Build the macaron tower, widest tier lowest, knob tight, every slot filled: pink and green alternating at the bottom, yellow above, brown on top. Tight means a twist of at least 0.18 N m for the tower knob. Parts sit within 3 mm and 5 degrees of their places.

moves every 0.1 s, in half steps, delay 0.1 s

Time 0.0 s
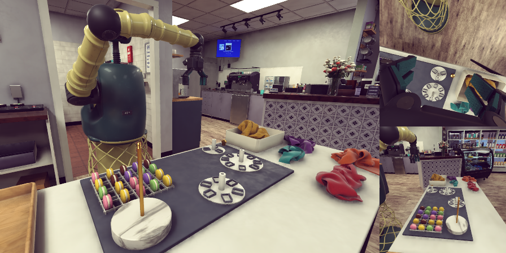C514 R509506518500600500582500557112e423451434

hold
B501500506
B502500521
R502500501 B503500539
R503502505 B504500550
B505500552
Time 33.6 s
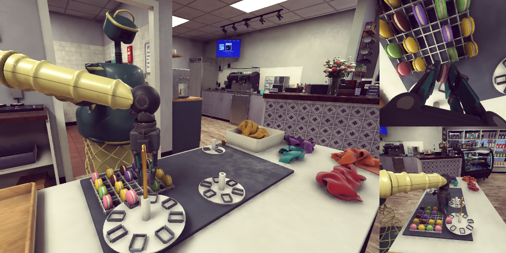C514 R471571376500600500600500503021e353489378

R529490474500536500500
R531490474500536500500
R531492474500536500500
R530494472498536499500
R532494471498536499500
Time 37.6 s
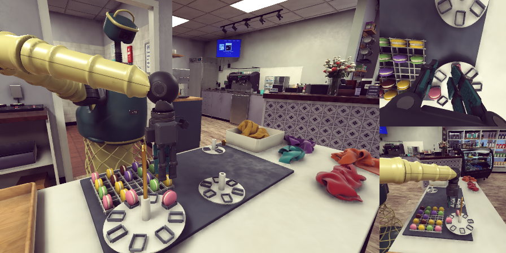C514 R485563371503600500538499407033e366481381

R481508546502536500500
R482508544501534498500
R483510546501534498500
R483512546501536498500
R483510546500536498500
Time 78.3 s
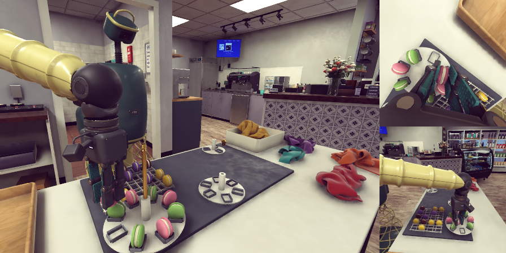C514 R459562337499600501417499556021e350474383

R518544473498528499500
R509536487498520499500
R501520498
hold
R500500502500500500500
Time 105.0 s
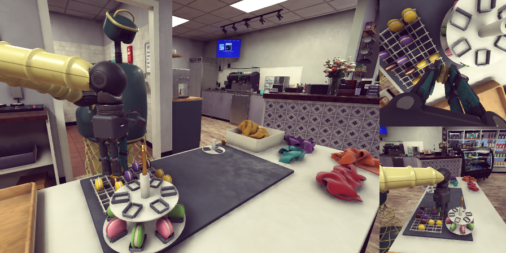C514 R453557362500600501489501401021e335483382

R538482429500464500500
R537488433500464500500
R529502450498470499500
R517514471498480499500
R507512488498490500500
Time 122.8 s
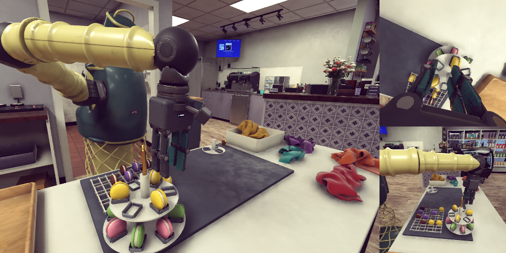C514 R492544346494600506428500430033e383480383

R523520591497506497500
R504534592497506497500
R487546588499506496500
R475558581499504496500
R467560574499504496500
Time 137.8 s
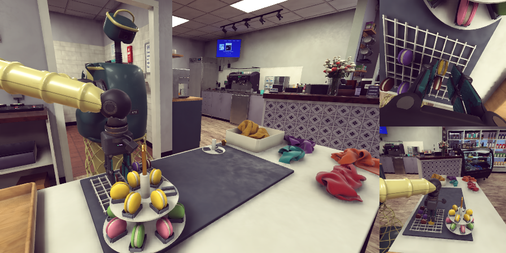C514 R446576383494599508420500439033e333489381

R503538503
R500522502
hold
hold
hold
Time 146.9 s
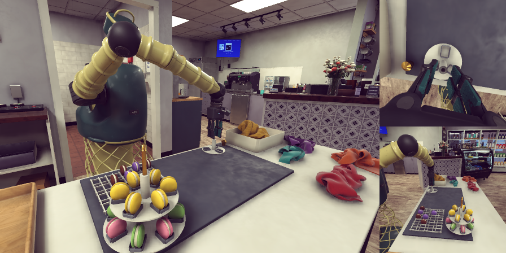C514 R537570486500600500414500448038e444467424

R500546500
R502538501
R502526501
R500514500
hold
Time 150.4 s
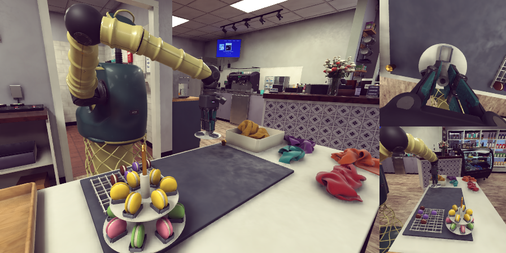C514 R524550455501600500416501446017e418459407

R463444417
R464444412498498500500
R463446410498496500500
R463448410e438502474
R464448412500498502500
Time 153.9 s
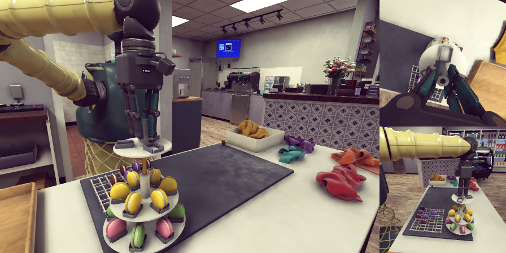C514 R476525346500600500421500438017e362470385

hold
R500498502
hold
hold
R500498502
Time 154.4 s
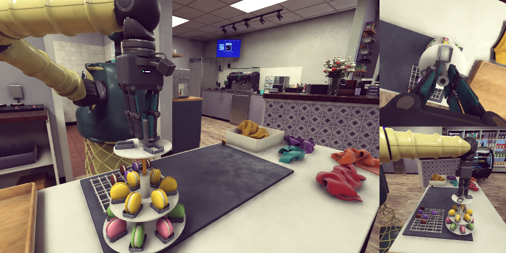C514 R476525346500600500421500438017e362470385

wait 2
R499514502
R499532502
R500548500
R500556498
R500552500
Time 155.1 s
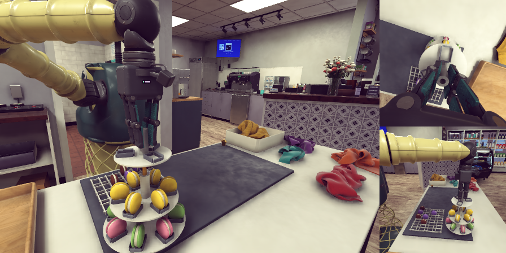C514 R476532346500600500421500438017e362472384

R500542502500500500500e498524490
R500526502
R500512502
R500502502
hold
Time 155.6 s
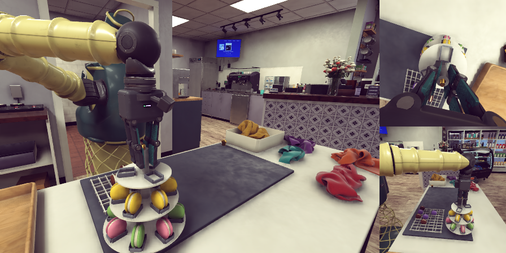C514 R476542346500600500421501438017e361477382

hold
R500500502500500500516
hold
hold
hold
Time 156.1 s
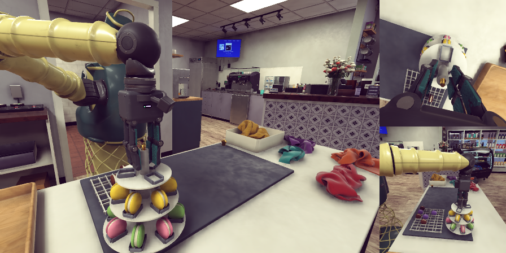C514 R476542346500600500421500438033e361477382

R500486500
R500466500
R499438504
R496416507
R481418523
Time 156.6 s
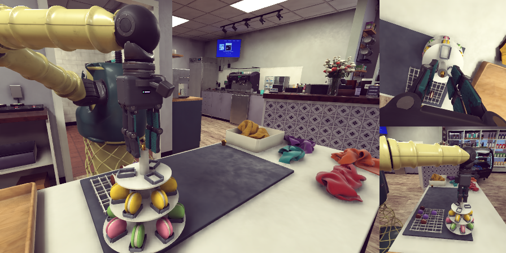C514 R476533346500600500421501438033e361474383

R461446549
R446486565
R443524570
R449552568
R454566563
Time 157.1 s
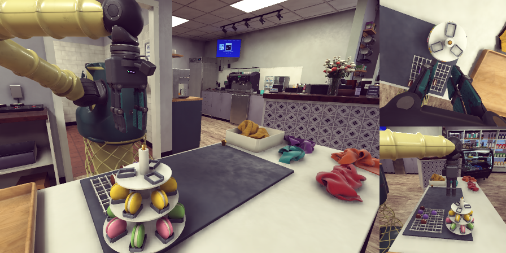C514 R464527361501600499421500438033e347470385

R455572559502502501500
R454576555e449538494
R453576553
R456576554
R458574556
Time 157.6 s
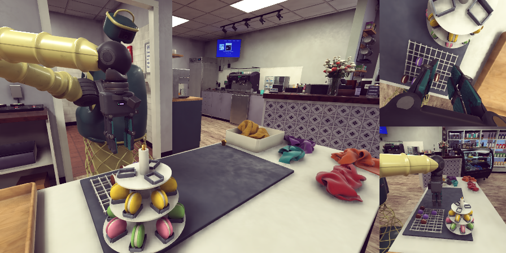C514 R451547376500600500421500439033e333478384

R461574557500502500500
R460574555
R460574553
R464564546
R471546534e475528500
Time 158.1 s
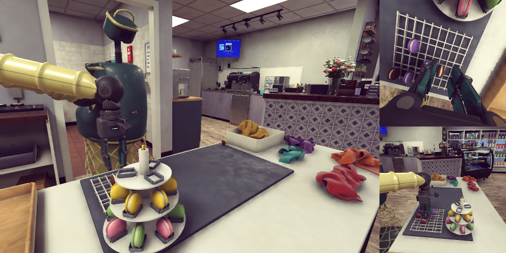C514 R440568391500600500420500440033e323486384

R483528521
R492512510
hold
hold
hold
hold
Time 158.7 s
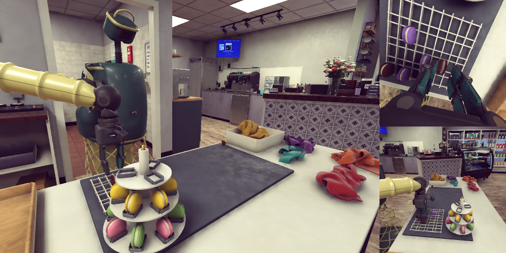C514 R437573394500600500420500440033e319490384

hold
R502500500
hold
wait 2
R500522502
R499542502
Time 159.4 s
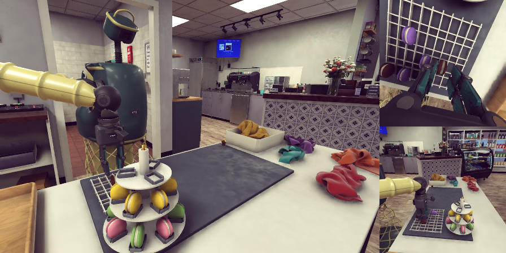C514 R437574394500600500420500440033e320490384

R499546502
R500536500
R500522502
hold
hold
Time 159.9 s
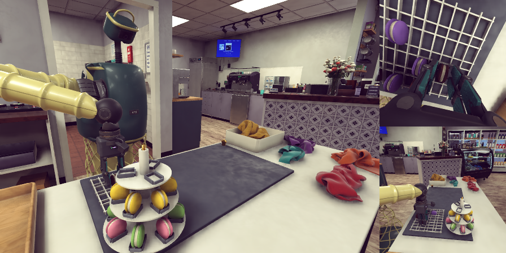C514 R437583394500600500420500440033e322493383

hold
R500498500500500500467
hold
hold
hold
R500488500
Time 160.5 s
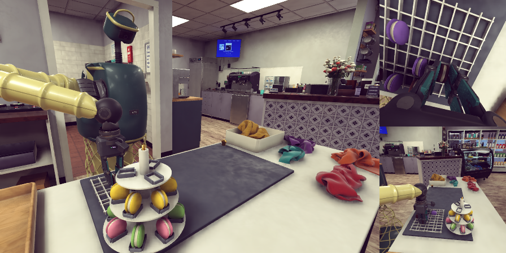C514 R437583394500600500420500440021e321493383

R500464500
R506444490500494500500
R513436470500480500500
R521436451500470502500
R521440445500466502500e512488499
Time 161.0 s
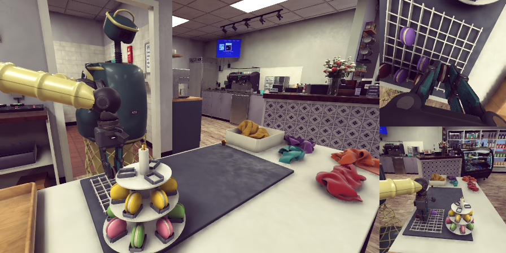C514 R438573391501600500425501434021e320489384

R521442445498464500500
R523440445498462499500
R525440442500462500500
R525440442500464500500
R525442444498464500500
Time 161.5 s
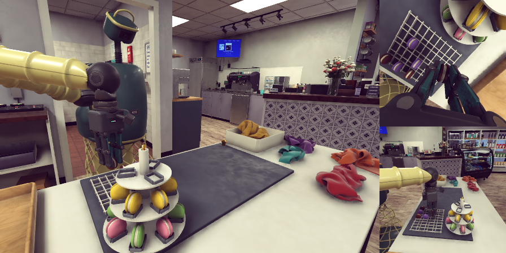C514 R444556376500600501452501412021e325485384

R526442446498464500500
R527444444498464500500
R529448441498464500500
R534454438498464500500
R543460440500464500500
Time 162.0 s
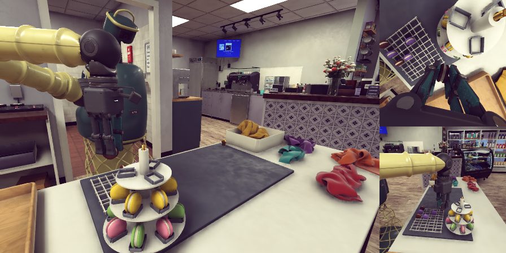C514 R451541359500600500484500401021e333480383

R550476444500464500500
R557496449498464499500e566504492
R550516461498468499500e555514490
R533528477498476499500
R516524490498486499500
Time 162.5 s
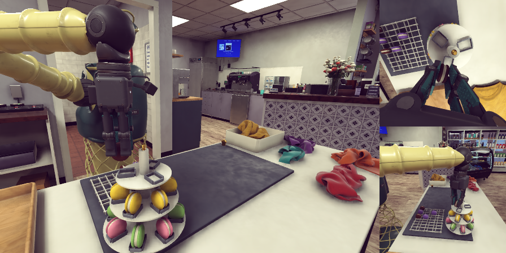C514 R464537345500600501518501402021e350479381

hold
R500500502
hold
R500500502
R502502501
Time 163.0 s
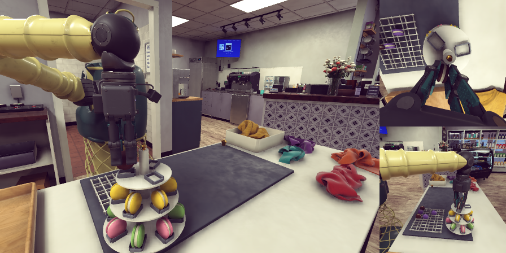C514 R466540343500600500524500403021e352480381

R502506501
R503512503500498500500
R502518501
R500516502
R500508502
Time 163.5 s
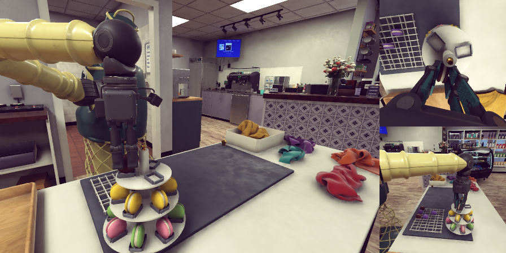C514 R467542343500600500525500403021e352481381

hold
hold
R500500502500500500514
R500500502500500500512
hold
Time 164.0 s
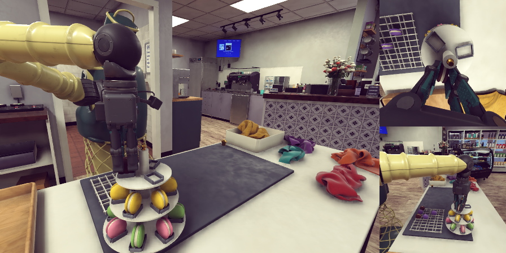C514 R467544343500600500525500403021e352481380

hold
R500486502
R500464502
R491442513500508500500
R470428530500522500500
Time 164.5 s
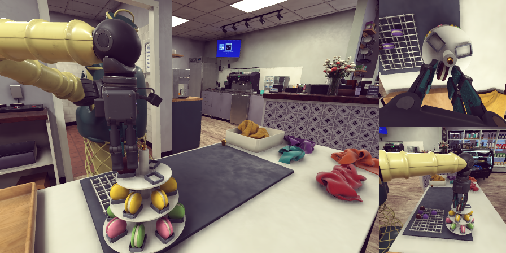C514 R467540343500600500525500403033e352480381

R451438550500532500500
R441464568500536500500
R443498578500536502500
R456528581500536502500
R469548582502536501500
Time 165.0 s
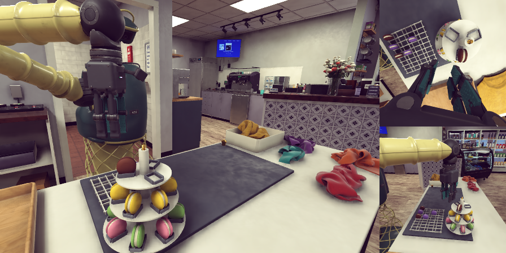C514 R454529358501600499497499400033e337475384

R475562581502536501500e467522500
R479568580502538500500e473524499
R481568581502538500500e477520500
R483566581502536500500e483520498
R483568581502536501500
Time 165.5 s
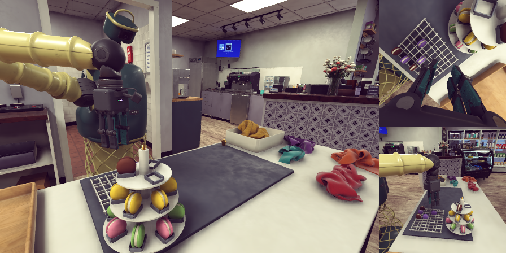C514 R447545379501600499462500407033e327480385

R481568579502536501500
R479566580500536500500
R481562579500536500500
R483560579502536500500
R484554568502530500500
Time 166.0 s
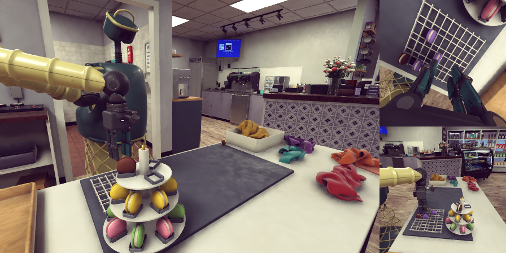C514 R442563401500600499433499426033e325484384

R486542553502524500500
R492528533500516500500
R497512513500506500500
hold
hold
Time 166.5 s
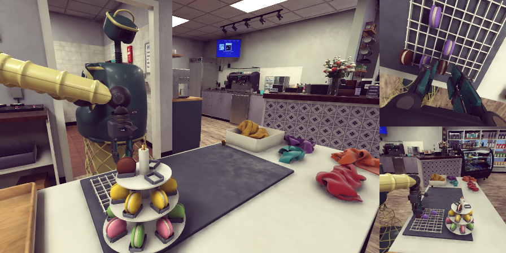C514 R439574413500600499420500440033e326485383

R500520500
R500542500
R499546502e506522492
R499536502
R499518502
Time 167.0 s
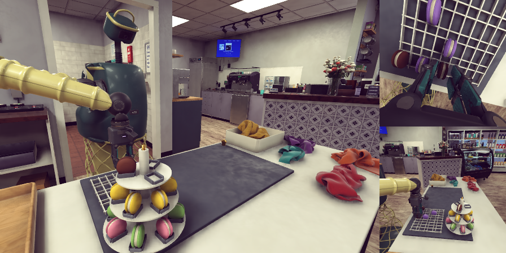C514 R439581413500600500420500440033e328488382

hold
R500500500
R500500500
R500500500500500500467
hold
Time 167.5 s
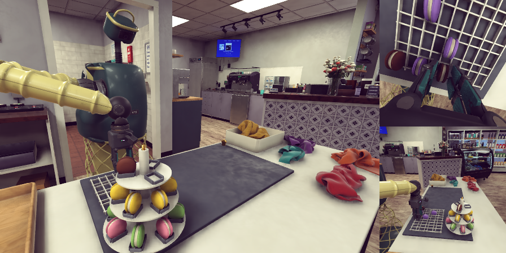C514 R438583413500600500420500440033e328489382

hold
hold
R500496502
R500476502
R505452497500502500500
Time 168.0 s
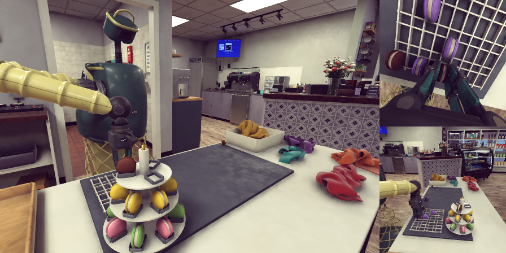C514 R438583413500600500420500440021e328489382

R521436476500512500500
R536432454500524500500
R549434440500530502500
R554436437500532502500
R558436436498532500500e539472500
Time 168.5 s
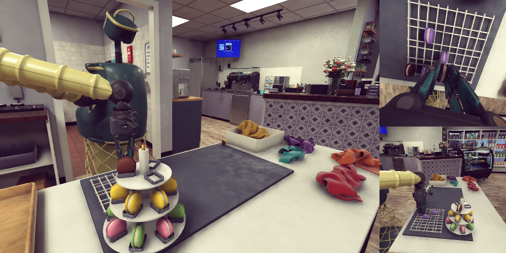C514 R445567404500600500412500453021e330482383

R558436436498532499500
R556436434498532499500
R554434435498532500500
R553434433500534500500
R553436433500534498500
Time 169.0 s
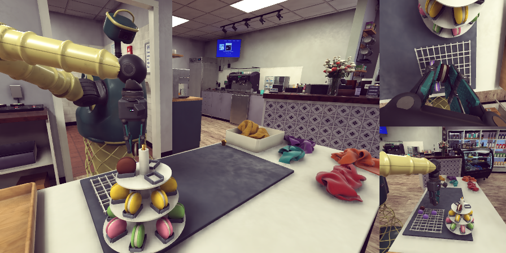C514 R461549386500600500402500482021e342473384

R552442429498532500500
R551450425498532500500e556484502
R549472418498532500500
R540494414498530499500
R527516434498526499500
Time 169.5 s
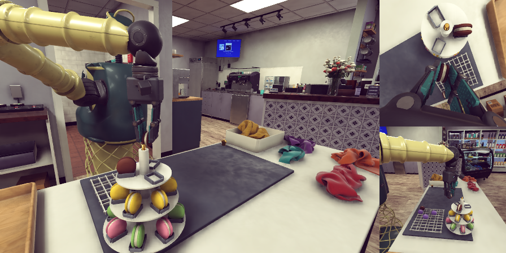C514 R475535366500600501401499513021e357468385

R514530464498518499500
R505524486
R501508498498502500500
hold
hold
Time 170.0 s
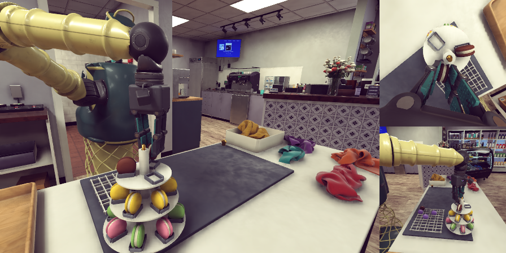C514 R479539356500600500404500527021e363470385

hold
hold
R500506500
R500514498
R500520498
